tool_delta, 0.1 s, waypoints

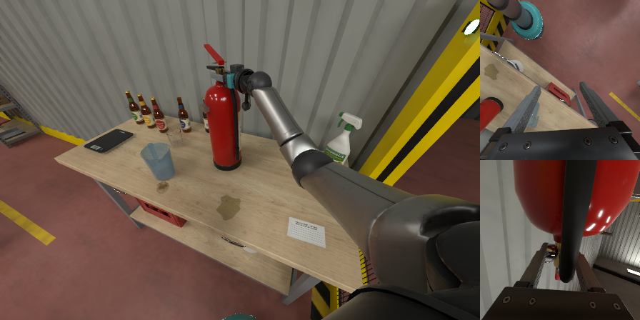R -72 158 659, -55 8 83, -84 0 -55, 47. L -478 184 164, 0 100 0, -93 0 -38, 80. Camera 580, 0 66 75, 100 0 0

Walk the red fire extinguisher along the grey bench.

R502500497500499500533 L499500501500500500500
